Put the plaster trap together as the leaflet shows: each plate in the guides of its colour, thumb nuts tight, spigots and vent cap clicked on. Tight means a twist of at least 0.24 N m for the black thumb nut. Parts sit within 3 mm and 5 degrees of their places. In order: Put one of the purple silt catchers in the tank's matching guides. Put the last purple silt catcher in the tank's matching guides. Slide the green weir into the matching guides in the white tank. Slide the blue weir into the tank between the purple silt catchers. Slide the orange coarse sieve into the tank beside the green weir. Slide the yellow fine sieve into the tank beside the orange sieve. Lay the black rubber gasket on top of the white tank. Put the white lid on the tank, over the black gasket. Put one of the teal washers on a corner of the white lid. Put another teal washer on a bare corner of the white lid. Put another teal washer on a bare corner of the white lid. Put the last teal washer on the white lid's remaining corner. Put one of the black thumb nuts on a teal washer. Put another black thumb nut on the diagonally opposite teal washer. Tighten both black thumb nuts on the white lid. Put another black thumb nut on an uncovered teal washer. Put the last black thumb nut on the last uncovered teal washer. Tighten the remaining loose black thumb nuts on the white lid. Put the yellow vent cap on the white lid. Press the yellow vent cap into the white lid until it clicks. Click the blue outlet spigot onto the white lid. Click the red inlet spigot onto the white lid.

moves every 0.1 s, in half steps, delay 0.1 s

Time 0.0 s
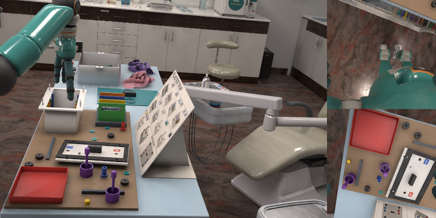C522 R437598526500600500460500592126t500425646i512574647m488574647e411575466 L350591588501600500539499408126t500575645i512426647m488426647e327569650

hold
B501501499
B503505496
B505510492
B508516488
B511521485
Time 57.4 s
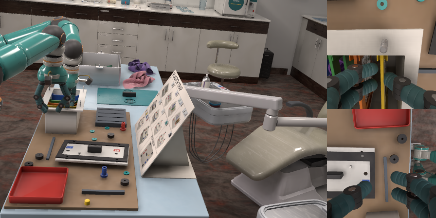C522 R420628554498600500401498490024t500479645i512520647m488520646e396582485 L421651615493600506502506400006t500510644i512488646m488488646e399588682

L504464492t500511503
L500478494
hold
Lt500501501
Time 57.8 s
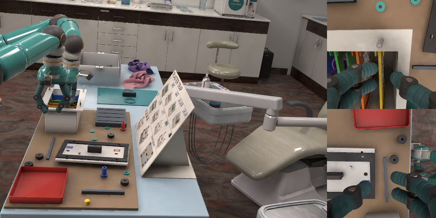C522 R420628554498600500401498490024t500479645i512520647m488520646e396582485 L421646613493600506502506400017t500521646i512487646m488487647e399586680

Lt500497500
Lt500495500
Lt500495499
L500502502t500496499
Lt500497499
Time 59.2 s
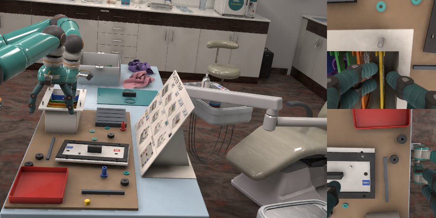C522 R420628554498600500401498490121t500430647i512569648m488568648e396582485 L421646614493600506502506400011t500515646i512487646m488487647e399586681

Rt500495498
hold
Rm500501500
R504508508500492500500t500511500i500492500m500491500 L497496514
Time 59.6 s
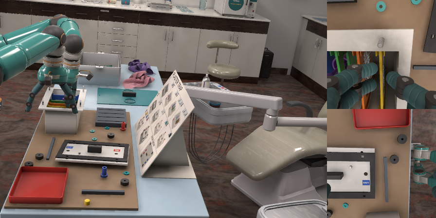C522 R420628554498600500401498490126t500425645i512573647m488573646e396582485 L421646614493600506502506400011t500515646i512487646m488487647e399586681

R513520521500476500500t500513500i500488500m500487500 L492490536
R520532531498464500500t500512500i500489500 L486480565498500498500
R522538537498458500500t500508500i500490500m500489500 L479472593
R522542539498454498500t500506500i500489500m500488500 L474468609498500498500e431492592
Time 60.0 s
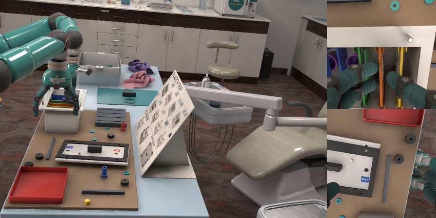C522 R423633559498600499404497471106t500438646i512561647m488561647e400583489 L419643624494600505502505400011t500515646i512487646m488487647e395585688

R524542539498454498500t500506500i500489500m500488500 L474466615498500498500e419494592
R524540537498454500500t500506500i500489500m500489500 L473466617498500498500e413502587
R524542537498454500500t500507500i500489498m500488495 L473466617496500498500e407508581
R524542539498454500500t500507500i500489494m500488491 L471464619496500498500e402508571
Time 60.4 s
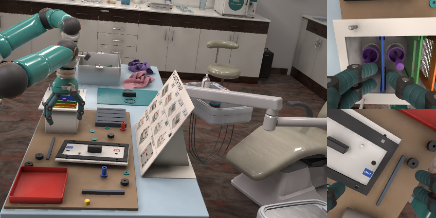C522 R429642567499600497420497440086t500445646i512549647m488548647e407588497 L414636649497600503502503400011t500515646i512487646m488487647e378585708

R524542539498454500500t500508500i500488488m500487485 L471466619498500498500e403510559
R524540539498454500500t500508497i500488486m500489488 L473466617498500498500
R524540539498454500500t500509493i500489489m500490492 L474466613498500498500
R524542539498456502500t500509490i500491494m500497497 L477472597498500498500
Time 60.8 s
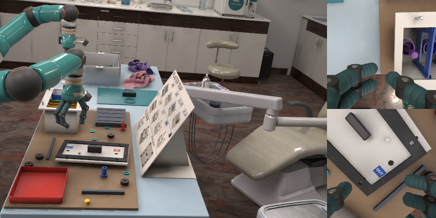C522 R434652577500600494449495414057t500456643i512531633m488530631e415594508 L407627677499600500503500400011t500515646i512487646m488487647e352588723

R526542538498456502500t500511487i500497498m500496499 L482478575
R524542537496454502500t500511490i500497500 L489486547
R524542537496454502500t500509493e516520545 L497494520
R524540537498456502500t500505499i500499500m500499500 L500498504
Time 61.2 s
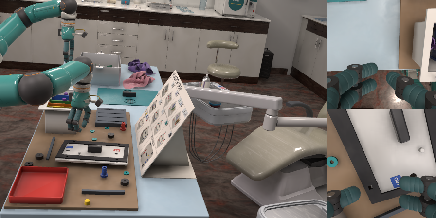C522 R439660584500600491477492403041t500469631i512527631m488527630e419599516 L405624688500600500503500400011t500515646i512487646m488487647e345590726

R522536533498460500500t500496504i500497499m500498499
R515528525498470500500t500494503i500499500m500499500
R507512512500486500500t500503498m500500501 L500500500500500498500
Rt500509495i500498499m500498499
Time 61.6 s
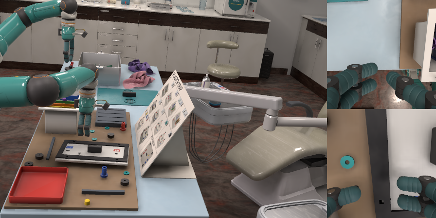C522 R443666590501599490502490401041t500467633i512525630m488525630e421603524 L405624689500600500503500400011t500515646i512487646m488487647e344590726

Rt500502497i500501500m500500501
Rt500501499i500501500m500499500
Rm500501501
R500502500
R500516498
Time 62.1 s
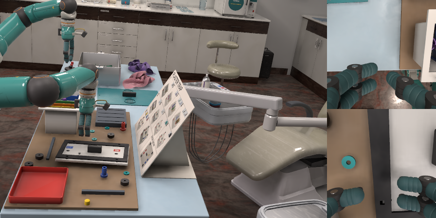C522 R443666590501600490503490401036t500472629i512525630m488525631e421603525 L405624689501600500503500400011t500515646i512487646m488487647e344590726

R500530496
R502534496
R502530496
R500526498
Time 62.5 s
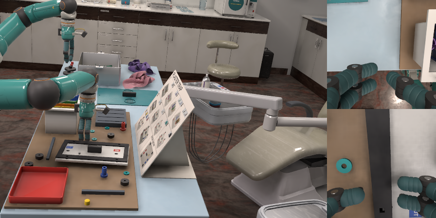C522 R443671590501600490503490401036t500473629i512526630m488525631e422606524 L405624689501600500503500400011t500515646i512487646m488487647e344590726

R500522498
hold
R500504500
Rt500505500i500496500m500496500
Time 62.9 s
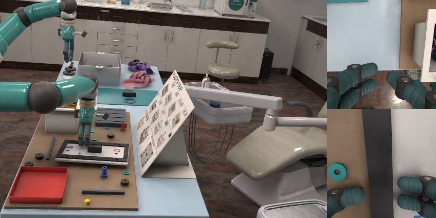C522 R444676589501600490503490401035t500473629i512526630m488525630e422608524 L405624689501600500503500400011t500515646i512487646m488487647e344590726

Rt500506500i500495500m500495500
hold
Ri500496500m500495500
Rt500502501i500496501m500496501
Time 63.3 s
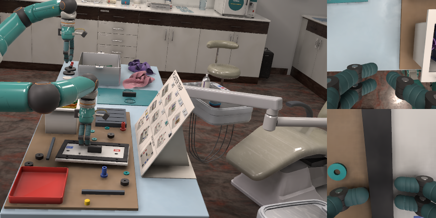C522 R444676589501599490502490401026t500478629i512522630m488521630e422608524 L405624688501600500503500400011t500515646i512487646m488487647e344590726

Ri500496501m500496501
Rt500503500i500496500m500501500
Rt500502498i500498499m500498499
hold
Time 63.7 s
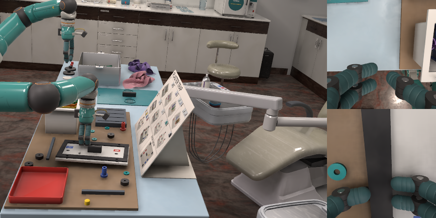C522 R444676589501600490502490401022t500479630i512518631m488519630e422608524 L405624688501600500503500400011t500515646i512487646m488487647e344590726

R500502500t500503498i500497499m500496499
R500500500
hold
R500498500
hold
R500498502
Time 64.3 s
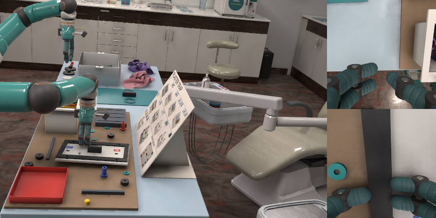C522 R444675589501600490502490401021t500479629i512518630m488518630e422608524 L405624689501600500503500400011t500515646i512487646m488487647e344590726

R500498502
R500496500
hold
R500498500
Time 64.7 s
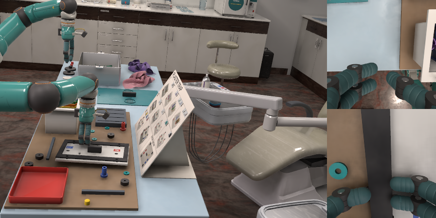C522 R444675589501600490502490401021t500479629i512518630m488518630e422608524 L405624689501600500503500400011t500515646i512487646m488487647e344590726

R500498500t500504499i500497499m500496499
Ri500496499
R500496500t500505498i500496498m500495498
Rt500506498i500495498m500494498
Rt500507497i500494497
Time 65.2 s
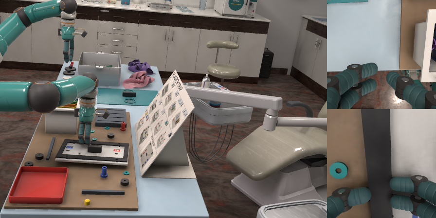C522 R444674589501600490502490400020t500479630i512517631m488517631e422607524 L405624689501600500503500400011t500515646i512487646m488487647e344590726

Rm500493497
Rt500508497i500493497
hold
R500498500t500509496i500492496m500492496
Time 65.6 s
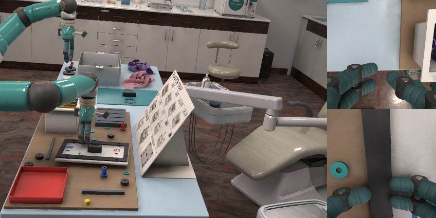C522 R444674589501600490503490400020t500480630i512517631m488517631e422607524 L405624689501600500503500400011t500515646i512487646m488487647e344590726

R500492500
R500486500t500510495i500491496m500491496
R500478500
R500470500t500511494i500490495m500490495
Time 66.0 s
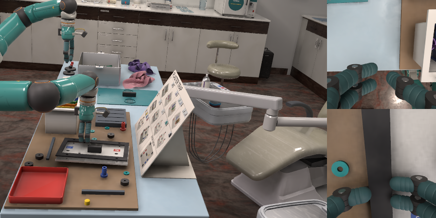C522 R444673589501600491502490400020t500480630i512517631m488517631e422607524 L405624689501600500503500400011t500515646i512487646m488487647e344590726

R500456502
R500442502t500512493m500489494
R502424506
R499408510t500513493i500489494
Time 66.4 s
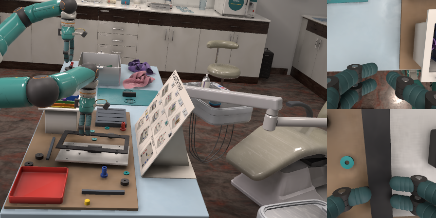C522 R444664589501600491503490400020t500480630i512517631m488517631e421602524 L405624689501600500503500400011t500515646i512487646m488487647e344590726

R497402520500506500500e489444523
R494404532500516498500t500514492i500488493m500488493
R487424553500536496500
R482446573502554496500
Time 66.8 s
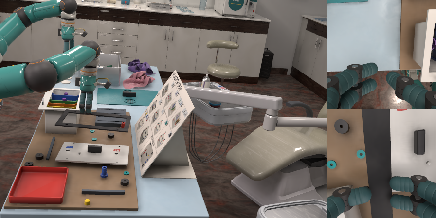C522 R443644594501600491497491400020t500480630i512517631m488517631e419592528 L405624688501600500503500400011t500515646i512487646m488487647e344590726

R477472585504564496500t500515491i500487492m500486492
R477490585504566496500
R477498585504568496500t500516490i500486492
R477500585504568496500
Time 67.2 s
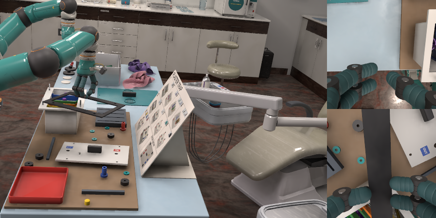C522 R438636611500600493454494411020t500480630i512517631m488517631e417587544 L405624689501600500503500400011t500515646i512487646m488487647e344590726

R477502587504568496500t500517490m500485492
R477500587504568496500t500518489i500485491m500485491
R475500587506570496500
R477500585506568498500
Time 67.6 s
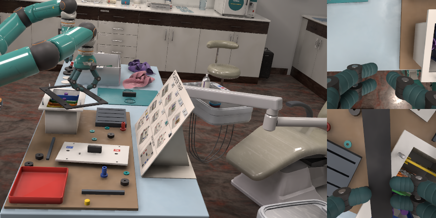C522 R433636632500600497413498451020t500480630i512517631m488517631e411586565 L405624689501600500503500400011t500515646i512487646m488487647e344590726

R480500571504558500500t500519488i500484490m500484490
R485500557502546500500
R492500532502526498500
hold
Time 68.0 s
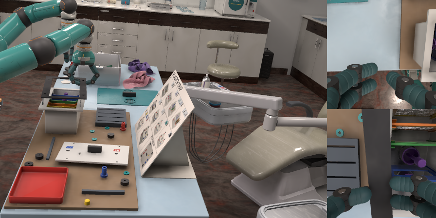C522 R429636645499600499401499486020t500480630i512517631m488517631e406587576 L405624689501600500503500400011t500515646i512487646m488487647e344590726

R500498500
hold
R500502500
R500512500
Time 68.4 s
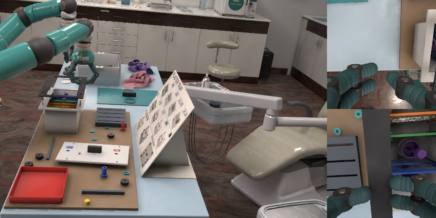C522 R429636647500600500401500489020t500480630i512517631m488517631e405587576 L405624688501600500503500400011t500515646i512487646m488487647e344590726

R498522498
R498524498498498502500
R500520498
R500518500
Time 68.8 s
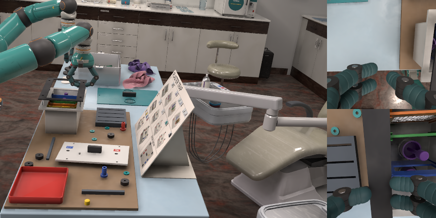C522 R429640646500600499401500489020t500480630i512517631m488517631e406589576 L405624688501600500503500400011t500515646i512487646m488487647e344590726

R500514500
hold
hold
hold
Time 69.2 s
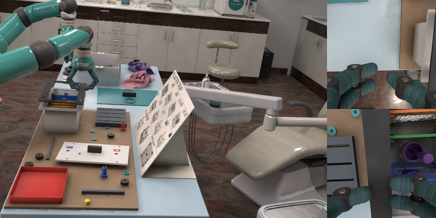C522 R429643646500600499401500489020t500480631i512517631m488517631e407590576 L405624689501600500503500400011t500515646i512487646m488487647e344590726

R500512500
R500522500
R500528500
R500524500
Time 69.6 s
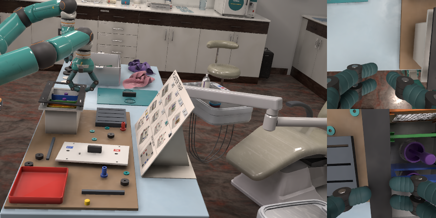C522 R429646646500600499401500489020t500480631i512517631m488517630e408592576 L405624689501600500503500400011t500515646i512487646m488487647e344590726

R500516500m500485492
hold
hold
hold
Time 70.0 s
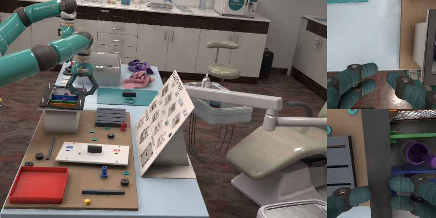C522 R429649647500600499401500489020t500480631i512517631m488517630e408593575 L405624689501600500503500400011t500515646i512487646m488487647e344590726

Rt500510494i500492496m500492496
Rt500499500i500499500m500499500
Rt500498500i500501500m500501500
Rt500497500i500503500m500503500
Rt500496500i500505500m500505500
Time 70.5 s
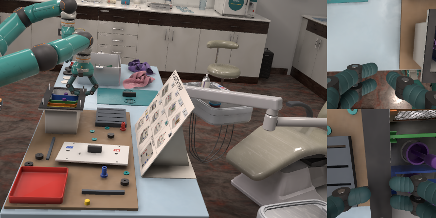C522 R429649646500600499401500489022t500478631i512518631m488517631e408593575 L405624689501600500503500400011t500515646i512487646m488487647e344590726

Rt500493500i500509500m500509500
Rt500495499i500507500m500507500
Rt500497499
hold
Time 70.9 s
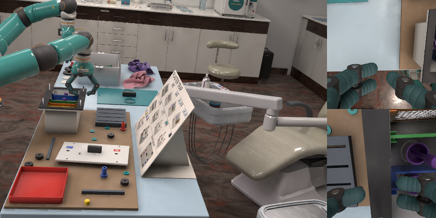C522 R429649646500600499401500488035t500473630i512525631m488525631e408593575 L405624689501600500503500400011t500515646i512487646m488487647e344590726

hold
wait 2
R500494500
R500482500
R500472500t500501500
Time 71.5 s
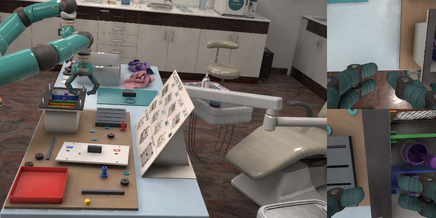C522 R429648646500600499401499488036t500472630i512526631m488526631e408593575 L405624689501600500503500400011t500515646i512487646m488487647e344590726

R500470500
R500478500
hold
R500498502
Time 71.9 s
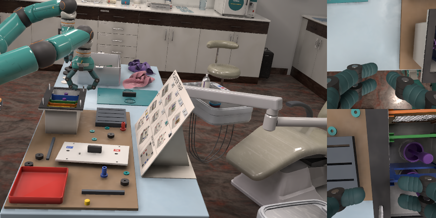C522 R429643646500600499401499488036t500473630i512526631m488526631e407590576 L405624689501600500503500400011t500515646i512487646m488487647e344590726

hold
hold
Rt500498502i500502502m500502502
Rt500489510i500512510m500512510
Rt500473516i500529516m500529516
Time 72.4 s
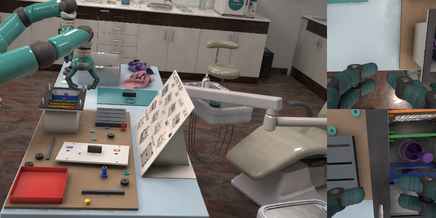C522 R429643647500600499401499488038t500472631i512527632m488527632e407590576 L405624689501600500503500400011t500515646i512487646m488487647e344590726

Rt500462514i500536514m500537514
Rt500465507i500532507m500532507
Rt500478501i500518501
Rt500489499i500511499m500511499
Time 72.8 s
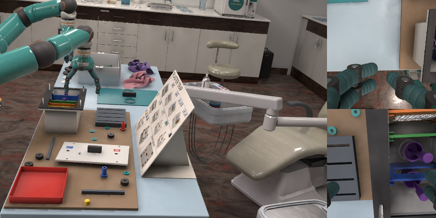C522 R429643647500600499401499488122t500429647i512568648m488569648e407590576 L405624689501600500503500400011t500515646i512487646m488487647e344590726

Rt500496499
Rt500498499
R500488496t500508500i500491500m500491500
R502466492500496500500t500512500i500488500m500488500
